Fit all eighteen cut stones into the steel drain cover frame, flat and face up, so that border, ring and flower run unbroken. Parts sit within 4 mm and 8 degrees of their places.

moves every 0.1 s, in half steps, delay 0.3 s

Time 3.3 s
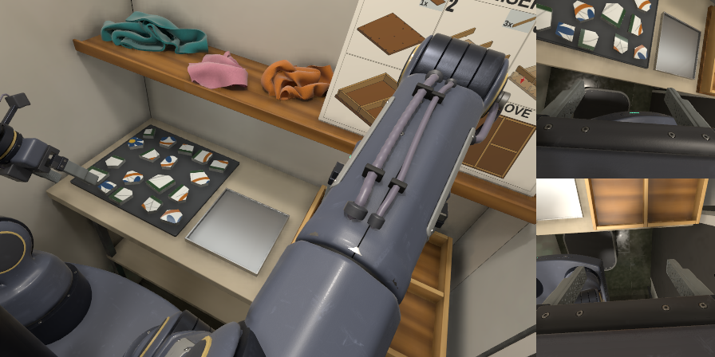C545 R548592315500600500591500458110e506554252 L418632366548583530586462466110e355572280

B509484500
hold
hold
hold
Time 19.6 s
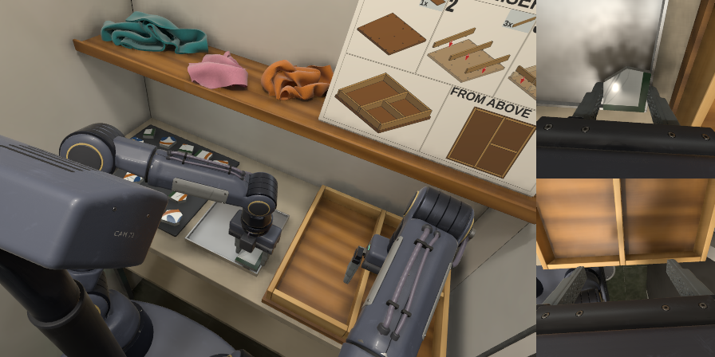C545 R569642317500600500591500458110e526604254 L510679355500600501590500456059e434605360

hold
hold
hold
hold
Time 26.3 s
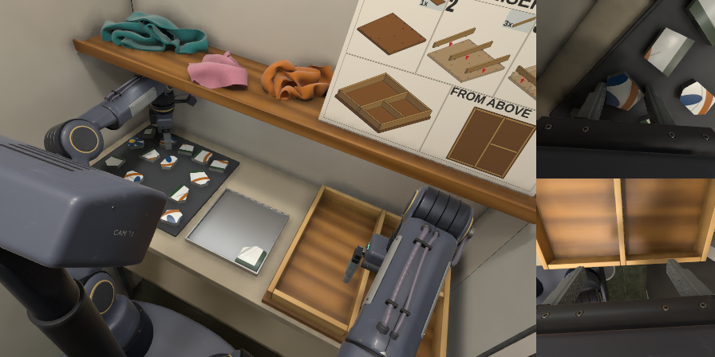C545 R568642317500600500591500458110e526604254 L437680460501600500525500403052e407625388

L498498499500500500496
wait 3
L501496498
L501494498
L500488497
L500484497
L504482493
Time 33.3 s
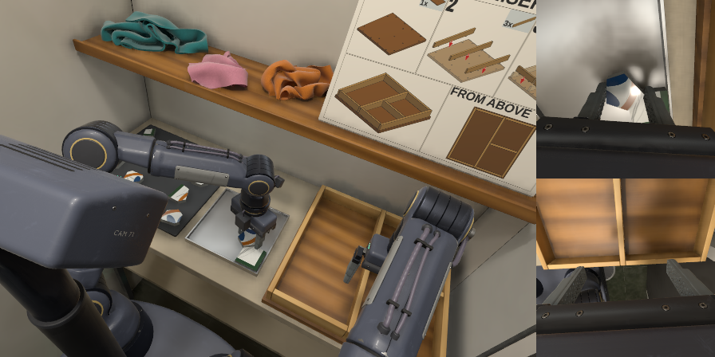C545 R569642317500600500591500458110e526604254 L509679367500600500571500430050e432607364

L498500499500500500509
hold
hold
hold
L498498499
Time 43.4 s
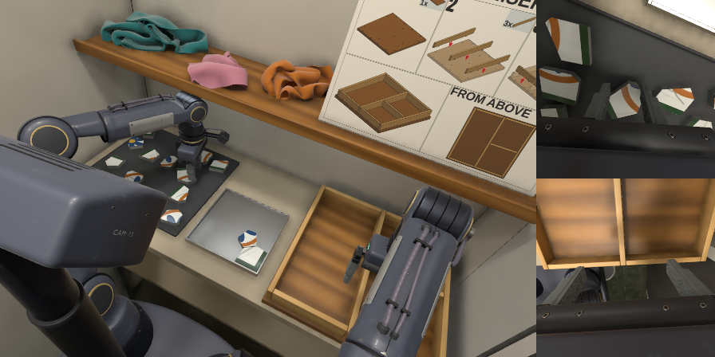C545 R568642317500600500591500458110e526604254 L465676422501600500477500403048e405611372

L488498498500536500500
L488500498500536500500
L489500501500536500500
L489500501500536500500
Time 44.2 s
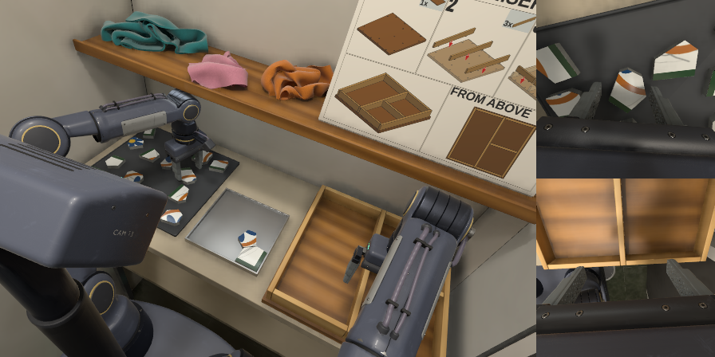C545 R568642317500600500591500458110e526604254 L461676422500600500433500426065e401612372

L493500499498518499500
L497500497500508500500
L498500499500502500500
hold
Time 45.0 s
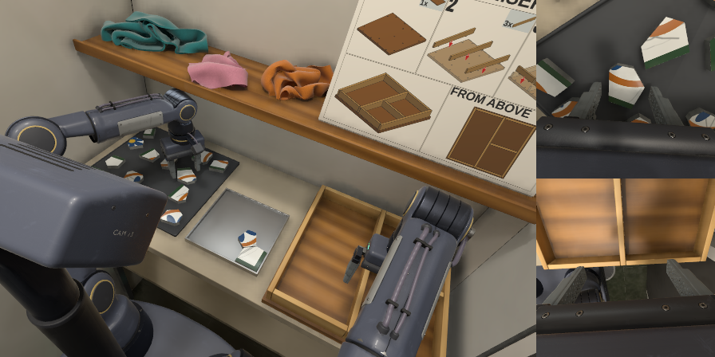C545 R568642317500600500591500458110e526604254 L459676422500600499415500447065e399612371

L497510497501502498500
L497512497
L498510499
L498508499
hold
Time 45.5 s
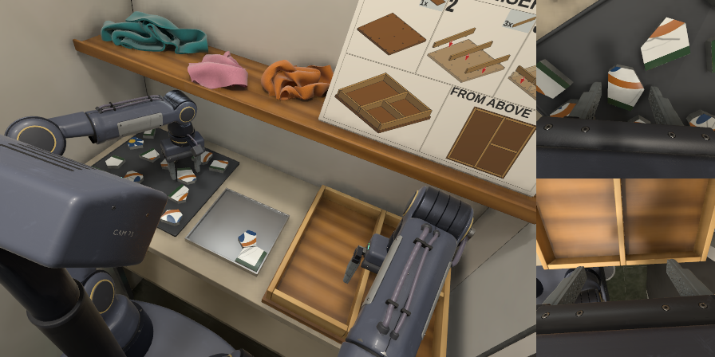C545 R568642317500600500591500458110e526604254 L458678422500600500415500448065e399612371

hold
L501500498500500500496
hold
hold
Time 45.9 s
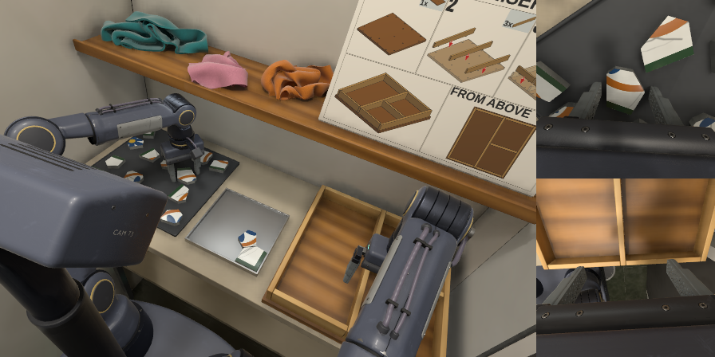C545 R568642317500600500591500458110e526604254 L458680422501600500415501448065e399612371

L498498499500500500496
hold
L498498499500500500496
hold
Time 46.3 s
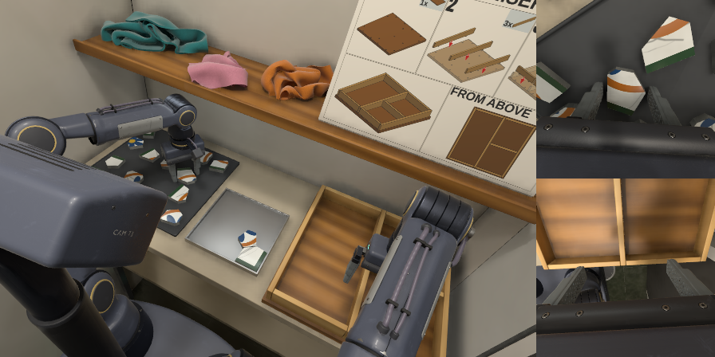C545 R568642317500600500591500458110e526604254 L459680422501600500415500448061e399613372

L498498499500500500496
hold
hold
L500498497500500500496
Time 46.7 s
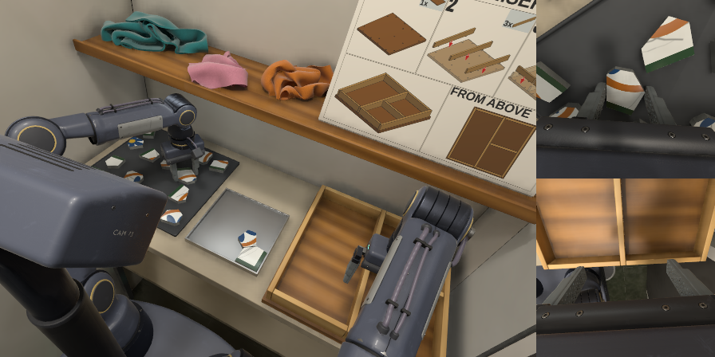C545 R568642317500600500591500458110e526604254 L459680422500600500415500448052e399613372

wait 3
L498496499
L498494499
L498488499
L500484497
L501482493500492500500
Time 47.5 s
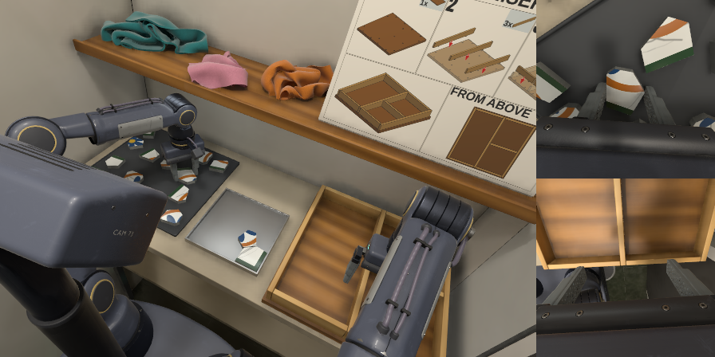C545 R568642317500600500591500458110e526604254 L459679422500600499415500448051e399613372

L506482487500484500500
L512486476500474500500e501496493
L517492470502466501500
L520498467502462501500
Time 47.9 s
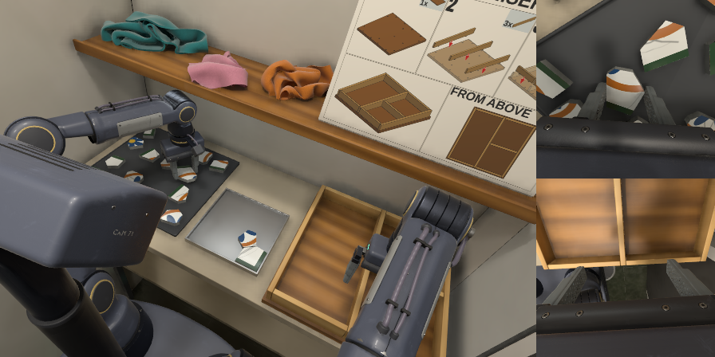C545 R568642317500600500591500458110e526604254 L459676421500600499417500444051e399612371

L520498467500462500500
L521498465498462499500
L522498464500462497500
L522500464501462498500
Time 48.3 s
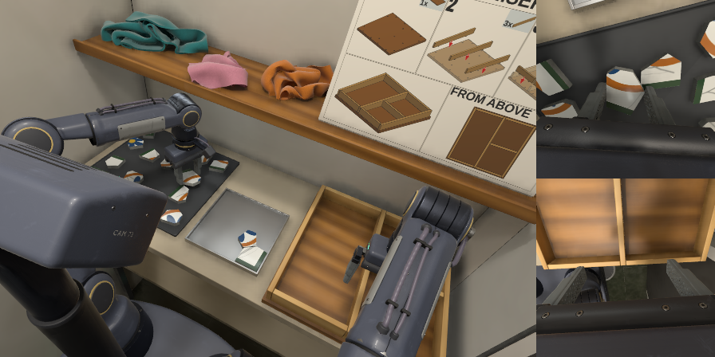C545 R568642317500600500591500458110e526604254 L463675415500600500433500426051e400611369

L521498465500462500500
L522498467500462500500
L521500465500462500500
L518500466500462500500
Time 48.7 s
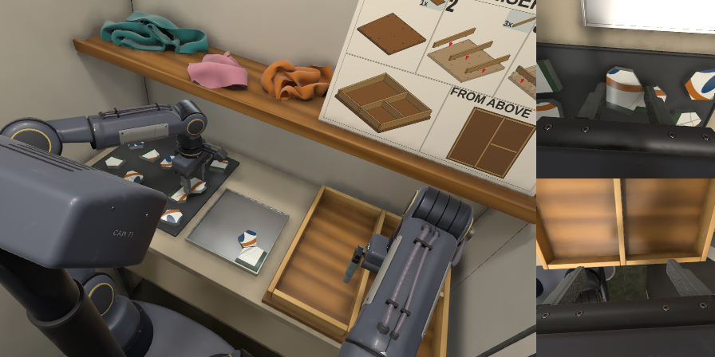C545 R568642317500600500591500458110e526604254 L467676408501600500457501410051e401609366

L518496466500462500500
L522496464500462500500
L522498464498462499500
L522500467498462499500
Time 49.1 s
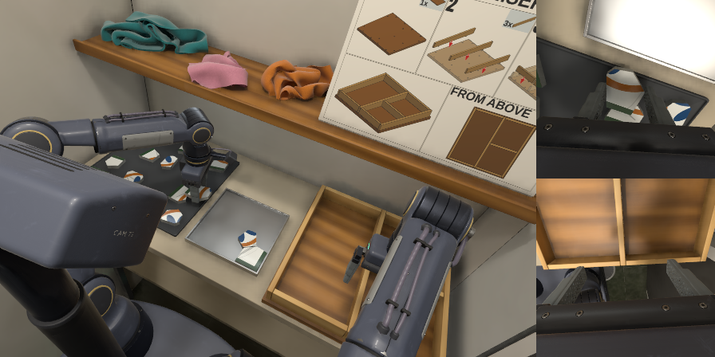C545 R568642317500600500591500458110e526604254 L472676401500600500484500401051e404607364

L521498468500462500500
L520498467500462500500
L518498466500462500500
L519498464500462500500
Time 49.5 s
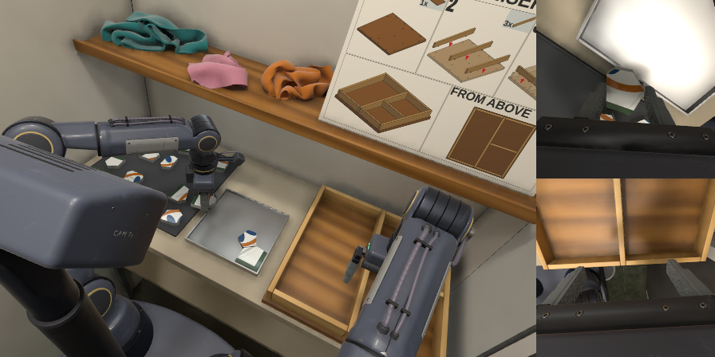C545 R568642317500600500591500458110e526604254 L477676394500600500513500401051e406606363

L519498464500462500500
L519498464501460498500
L521498465501462498500
L521496465500462500500
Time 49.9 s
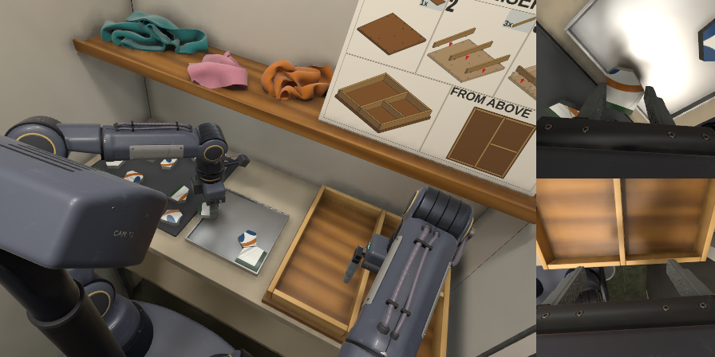C545 R569642317500600500591500458110e526604254 L482675386500600500540500408051e408605362

L520496467498462499500
L520498467498462499500
L520500467500462500500
L520500467500462500500
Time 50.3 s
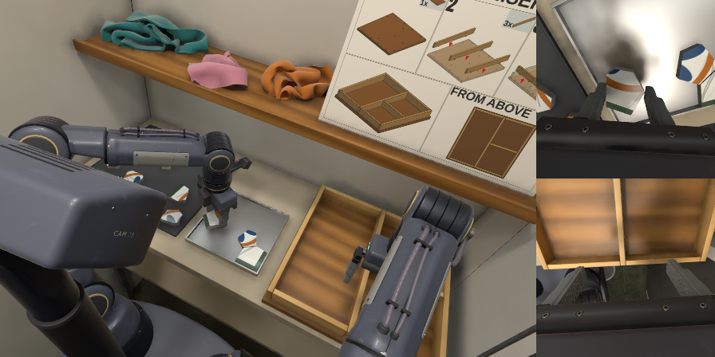C545 R569642317500600500591500458110e526604254 L487675379500600501564501424051e411604360

L518498466500462500500
L518498466500462500500
L518500466500462500500
L520500467498462499500
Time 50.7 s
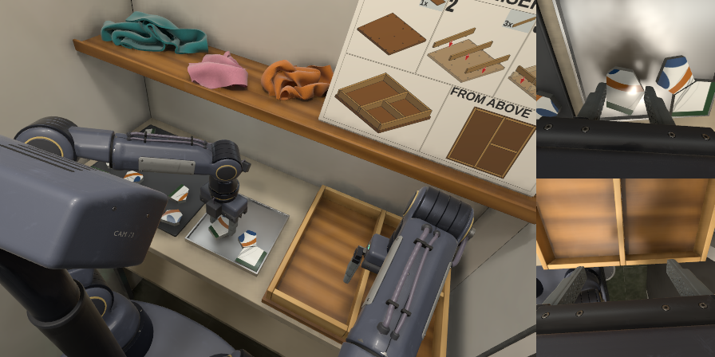C545 R569642317500600500591500458110e526604254 L491675372500600501583500445051e415604359

L521502468500464497500
L519502471501468498500
L513502475500472500500e514502502
L507502485500482500500
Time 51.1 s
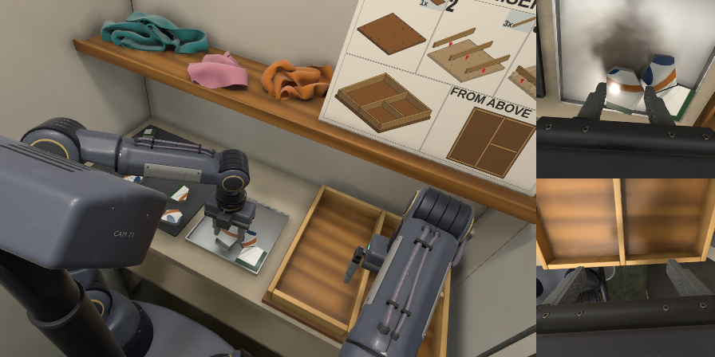C545 R569642317500600500591500458110e526604254 L496676365500600500595500470051e419603358

L502502494
hold
hold
L497498497500500500500
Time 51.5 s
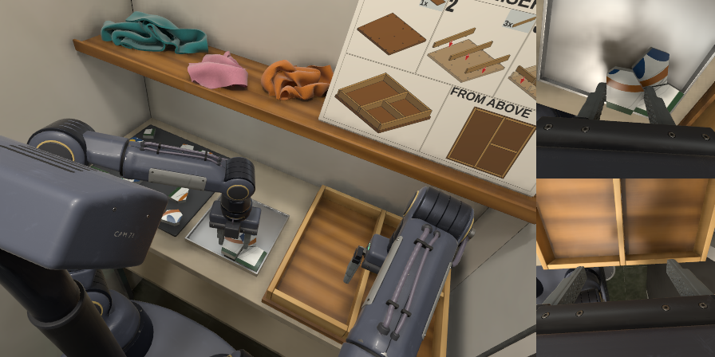C545 R569642317500600500591500458110e526604254 L499676361500600501599500487051e422603358

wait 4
L497500500
hold
hold
L497498500
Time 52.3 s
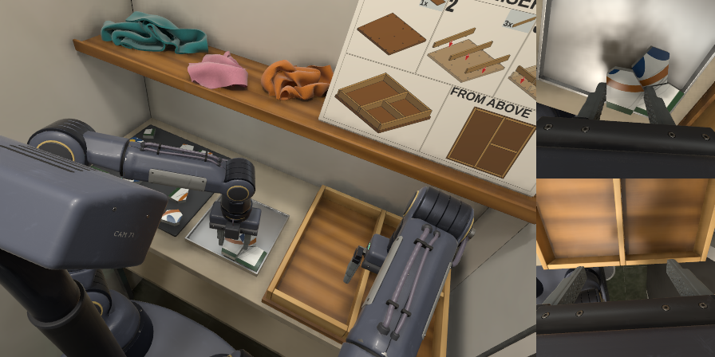C545 R569642317500600500591500458110e526604254 L499677361500600501599500487051e422603358

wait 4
L496500499
hold
L496502499
hold
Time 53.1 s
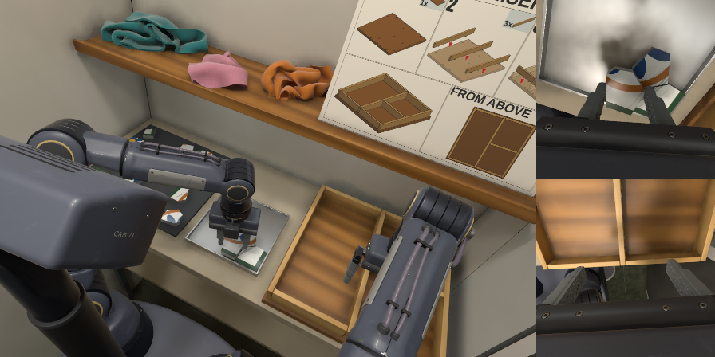C545 R569642317500600500591500458110e526604254 L498677361500600501599500487051e422603358

L497504500
L498504499
L498504499
hold
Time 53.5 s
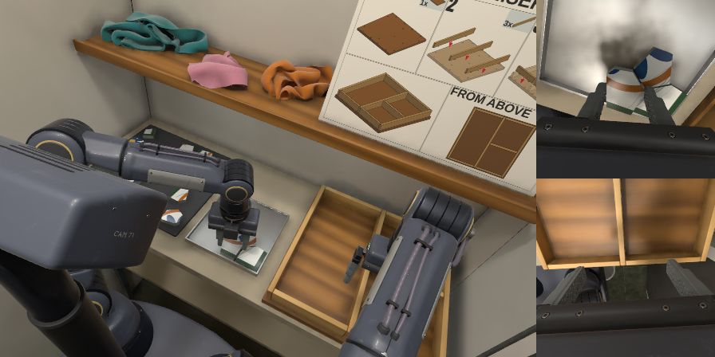C545 R569642317500600500591500458110e526604254 L498677361500600501599500487051e421603358

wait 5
L498498499500498500514
L498498499500498500508
hold
hold
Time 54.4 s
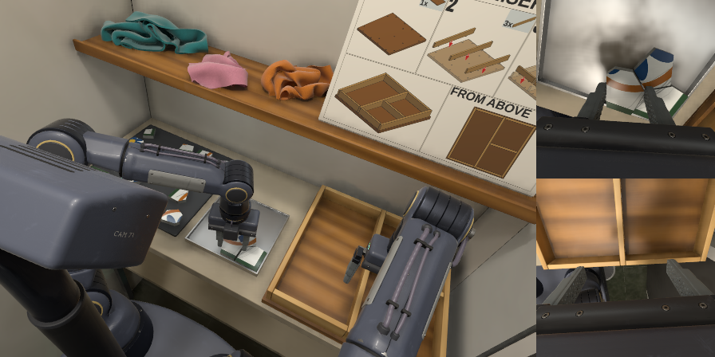C545 R569642317500600500591500458110e526604254 L498678361500600501599500487051e422603358

L498500499500500500496
hold
hold
hold
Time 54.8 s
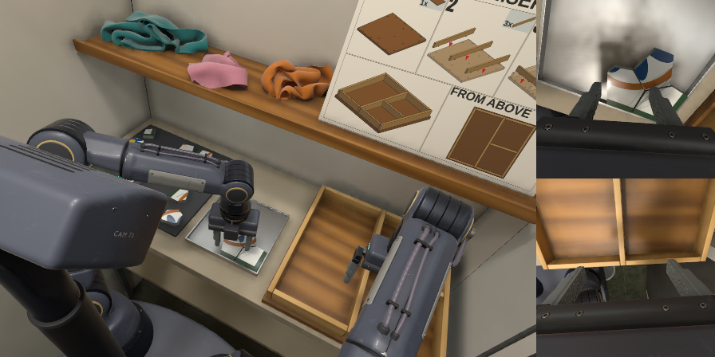C545 R569642317500600500591500458110e526604254 L498678361500600501599500488065e422603358

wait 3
L497498500
L497498500500500500503
hold
hold
L497500500500500500496
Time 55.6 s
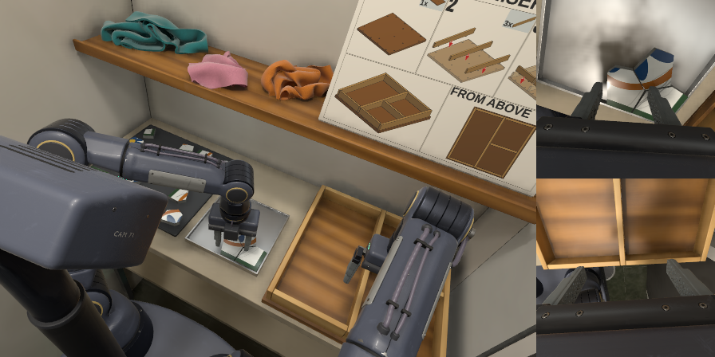C545 R569642317500600500591500458110e526604254 L498678361500600501599500488061e422603358

hold
L498498499501500498496
L498498499501500498505
hold
